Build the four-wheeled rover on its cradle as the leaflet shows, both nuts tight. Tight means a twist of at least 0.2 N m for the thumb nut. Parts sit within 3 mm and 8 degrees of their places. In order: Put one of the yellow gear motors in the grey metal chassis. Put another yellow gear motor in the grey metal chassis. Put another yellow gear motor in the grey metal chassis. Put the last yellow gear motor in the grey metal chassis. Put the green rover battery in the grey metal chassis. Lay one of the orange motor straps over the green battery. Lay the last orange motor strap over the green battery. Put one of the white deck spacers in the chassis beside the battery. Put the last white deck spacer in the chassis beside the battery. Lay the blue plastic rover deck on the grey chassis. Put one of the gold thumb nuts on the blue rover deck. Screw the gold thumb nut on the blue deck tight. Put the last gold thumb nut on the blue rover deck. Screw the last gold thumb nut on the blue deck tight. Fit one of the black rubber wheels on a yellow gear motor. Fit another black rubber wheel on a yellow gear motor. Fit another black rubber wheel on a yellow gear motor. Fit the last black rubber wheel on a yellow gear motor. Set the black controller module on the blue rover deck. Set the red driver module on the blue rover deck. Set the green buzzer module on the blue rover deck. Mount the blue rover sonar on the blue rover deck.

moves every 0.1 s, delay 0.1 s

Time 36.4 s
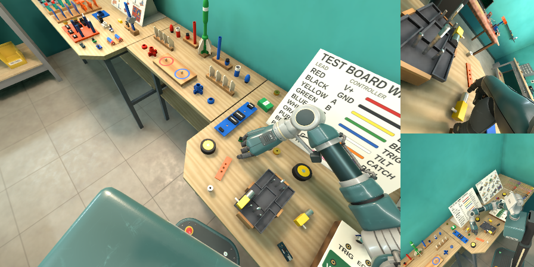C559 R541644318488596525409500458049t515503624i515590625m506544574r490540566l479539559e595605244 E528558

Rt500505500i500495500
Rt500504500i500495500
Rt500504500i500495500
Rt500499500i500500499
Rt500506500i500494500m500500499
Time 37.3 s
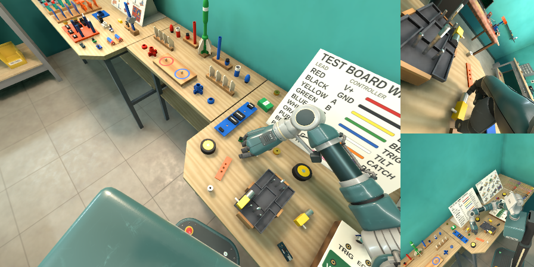C559 R541644318488596525409500458038t515510625i515582625m506544571r490540563l479539557e595605244 E528558

Rm500500497l501501498
Rm500500497r500500497l500500498
Rt501523497m500500497r500500497l500500498
hold
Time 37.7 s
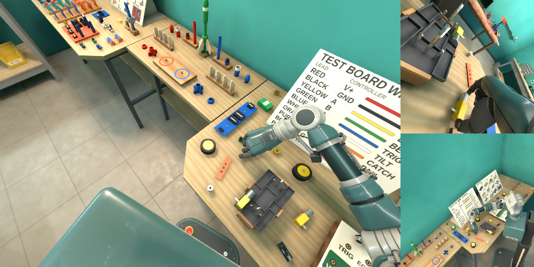C559 R541644318488596525409500458038t516510625i515582625m506544568r490540560l479540554e595605244 E528558

R499494500m500500497r500501498l500501498
R499486500
R502469492500498500500
R507452482500496500500m500501498r499501498l500501499
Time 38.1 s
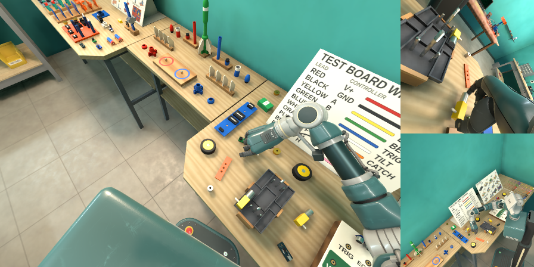C559 R541640317488596525409500458038t515510625i515582625m506544564r491541558l479541552e595604244 E528558

R512444473501495499500
R514446467500494500500e522475485
R517450462500493500500r500502499
R519454458500492500500
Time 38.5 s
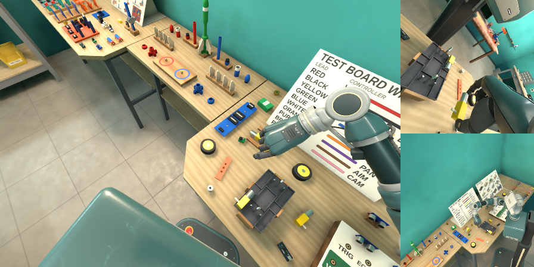C559 R547617305486596525413500451038t515510625i515582625m506545563r490542556l478542551e603596240 E528558

R520465453500492500500
R523478448499492500500
R520506453499492500500
R515536465500493500500
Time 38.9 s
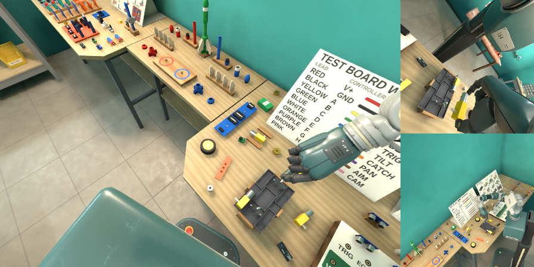C559 R556605285484596525419501441038t515510625i515582625m506545563r490543556l478542551e611587225 E528558

R508553480499494500500
R503554491499495500500
R500541497
R499523499
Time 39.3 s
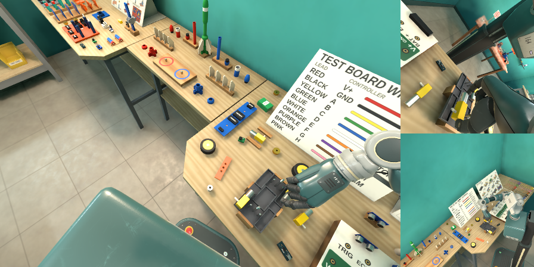C559 R559626278481596523424500435038t515510625i515582625m506545563r490543556l478542551e610590212 E528558

R498508499
hold
R499500500
hold
hold
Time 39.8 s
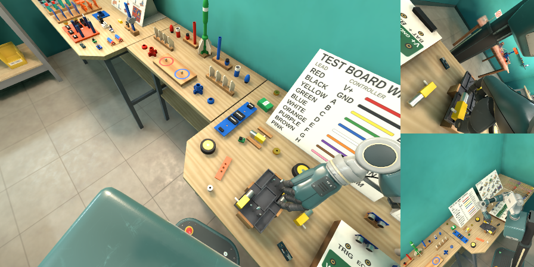C559 R560630278482596523424501435038t515510625i515582625m506545563r490543556l478542551e609592211 E528558

R499500500500500501500
R499502500
R499503501
R499504500
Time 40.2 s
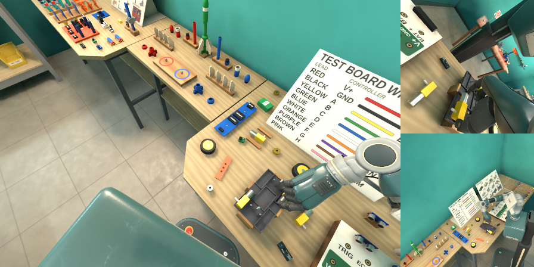C559 R560631278481595523424500435038t515510625i515582625m506545563r490543556l478542551e609593210 E528558

R499504500
R499505500
R499505500
R499504499
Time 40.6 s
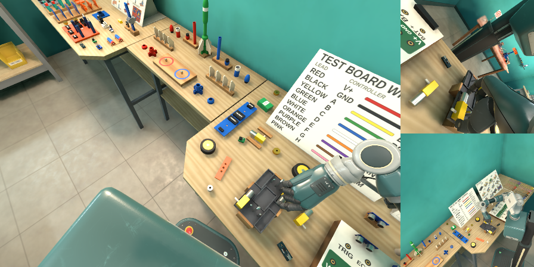C559 R560633278480595523424500435038t515510625i515582625m506545563r490543556l478542551e609593210 E528558

R499503499
R499500500
R499499500
hold
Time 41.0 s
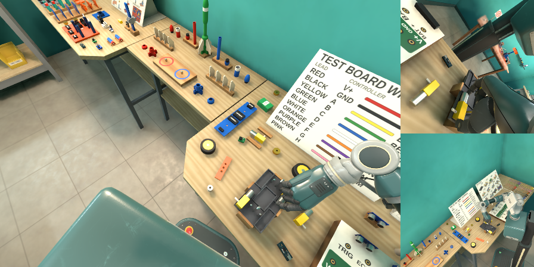C559 R560634278480595523424500435038t515510625i515582625m506545563r490543556l478542551e609593210 E528558

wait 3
Rt502520497i501479497
Rt501509499i501491499
Rt499500500i501500500
Rt500499500i501501500
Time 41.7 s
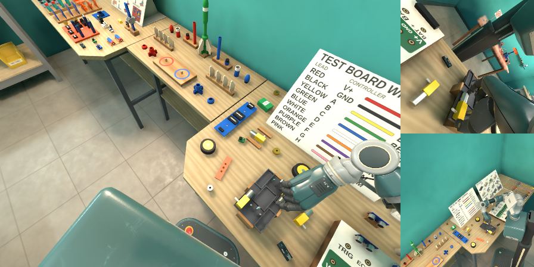C559 R560633278481595523424500435039t515510624i514583625m506545563r490543556l478542551e609594210 E528558

Rt500499500i500501500
Rt500498500i500502500
Rt500496500i500503500
Rt500492500i500509500m500499505r500498504l500499501
Rt500494500i500507500m500499506l501498505
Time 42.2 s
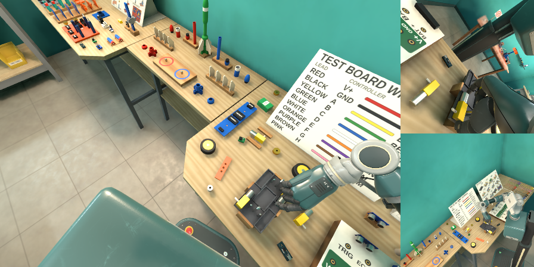C559 R560634278481595523424500435044t515507624i515586625m506545563r490543556l478542551e609594210 E528558

Rm500500506r500498507l500499504
Rm500500506r500500504l500499503
Rm500500505r500500504l500500502
Rm500500504r500500502
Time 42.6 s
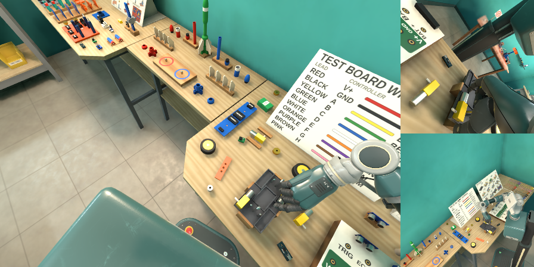C559 R560634278481595523424500435053t515501624i515593625m506544570r490541562l478540556e609594210 E528558

R498496499m500500502r500500502l500500502
R499490499r500500502
R504481494501502501500l500500502
R512475486503503503500r500499501l501500501
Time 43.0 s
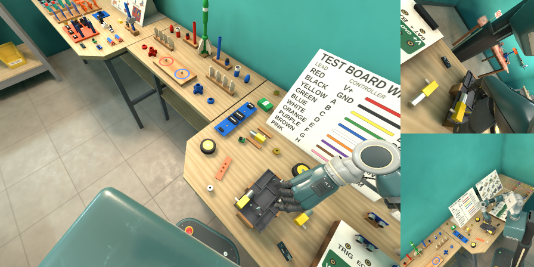C559 R560632278481595523424500435053t515501624i515593625m506544574r490541565l478540558e609593210 E528558

R523485473507505506500
R532503462510507508500l501499501
R535519460511508508500
R531529466511507508500
